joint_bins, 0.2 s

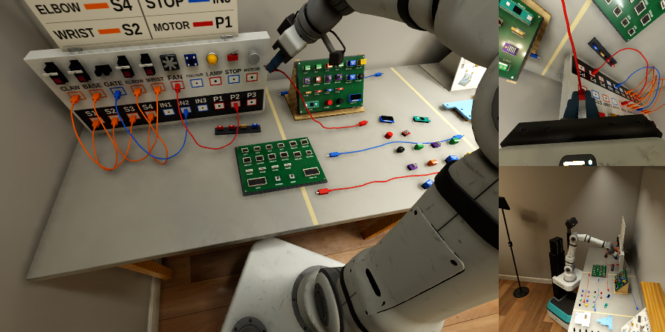R joints -24 5 99 32 57 -64, 496 302 204, 15 55 -82, -96 27 0, 12. Torso joints 278. Base. Head 21 56. Camera -10 176 498, 52 20 -83, 36 -93 0

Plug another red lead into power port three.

114 126 145 116 95 167 0 128 128 128 128 128 128
